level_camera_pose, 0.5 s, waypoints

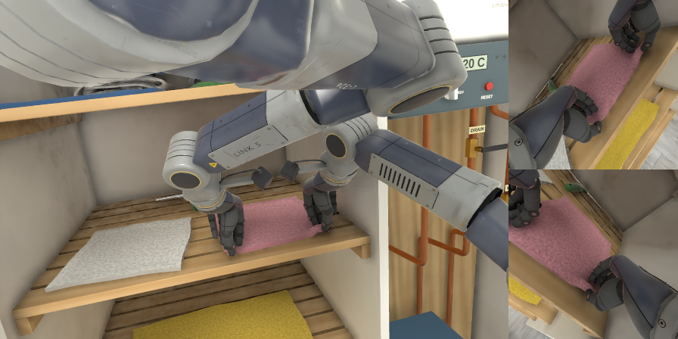R 111 294 629, 7 99 7, -30 -5 95, 16, tips 16 35 122, 21 67 124, 4 67 124, -12 65 122, -28 67 109. L -73 294 575, -2 100 5, -20 5 -98, 19, tips 15 -32 123, 21 -65 125, 4 -66 124, -12 -63 122, -28 -65 109. Camera 1249, -3 25 97, 99 11 0
R528574407507599507470495595016t500500500i500500500m500500500r500500500l500500500 L482574394498600505480505402019t500500500i500500500m500500500r500500500l500500500

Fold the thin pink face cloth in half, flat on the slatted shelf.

R528574407508599507470496595007t500505499i500494499m500497500r500497500l500497500 L482574393498600504480504402007t501494499i500505499m500504500r500503500l500503500
